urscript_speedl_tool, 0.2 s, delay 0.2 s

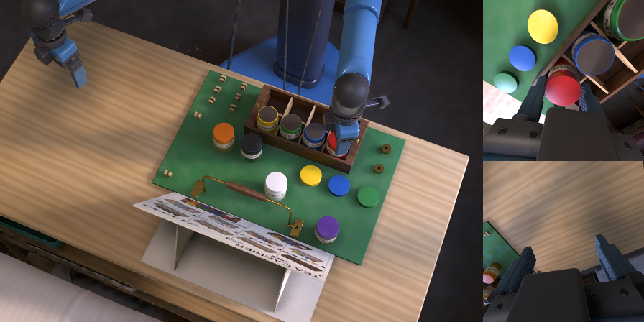R -411 1381 896, 0 100 0, -76 0 65, 94. L 233 1512 781, 0 100 0, -12 0 99, 52. Base. Camera 1614, 0 90 43, 100 0 0

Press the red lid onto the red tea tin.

speedl(in_tool([0.000, 0.000, 0.000, 0.00, 0.00, 0.00]), a=5) # right
rq_move(0) # right
speedl(in_tool([0.001, 0.000, 0.010, 0.00, 0.00, 0.00]), a=5) # left
rq_move(141) # left
set_base([0.000, 0.000, 0.00])
